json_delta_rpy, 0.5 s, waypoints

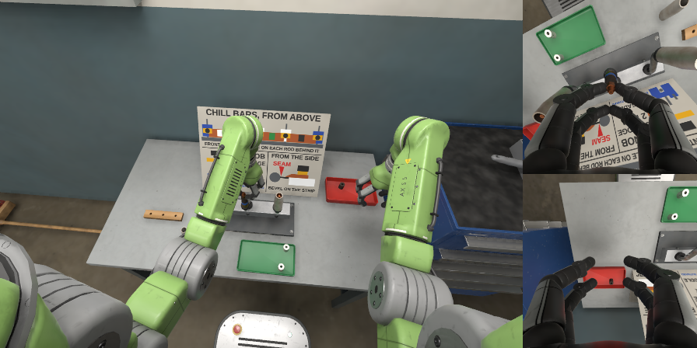R 474 -288 1024, 0 0 -100, -1 100 0, 40, tips 18 -28 147, 18 28 147, -18 28 146, -18 -28 146. L 494 84 981, -1 0 -100, 40 92 0, 9, tips 18 13 146, 18 -11 145, -18 -6 143, -18 6 143. Base. Head 5 55. Camera 106 5 1634, 57 5 -82, 9 -100 0

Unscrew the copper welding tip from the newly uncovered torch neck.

{"right": {"position": {"x": -0.4, "y": 0.0, "z": 0.2}, "rotation": {"roll": -0.1, "pitch": 0.0, "yaw": 0.0}, "thumb": {"thumb_x": 0.0, "thumb_y": -0.1, "thumb_z": 0.0}, "index": {"index_x": 0.0, "index_y": 0.1, "index_z": -0.1}, "middle": {"middle_x": 0.0, "middle_y": 0.1, "middle_z": -0.1}, "ring": {"ring_x": 0.0, "ring_y": -0.1, "ring_z": -0.1}}, "left": {"position": {"x": 1.4, "y": 6.2, "z": -0.7}, "rotation": {"roll": -0.4, "pitch": -0.2, "yaw": 22.0}, "grip": 0.00, "thumb": {"thumb_x": 0.4, "thumb_y": -10.2, "thumb_z": -4.9}, "index": {"index_x": 0.0, "index_y": 11.8, "index_z": -5.1}, "middle": {"middle_x": 0.0, "middle_y": 5.4, "middle_z": -3.1}, "ring": {"ring_x": 0.0, "ring_y": -5.6, "ring_z": -2.3}}, "base": {"forward": 0.1, "left": 0.0, "turn_left": 0.0}, "head": {"pan": 0.1, "tilt": 0.0}}
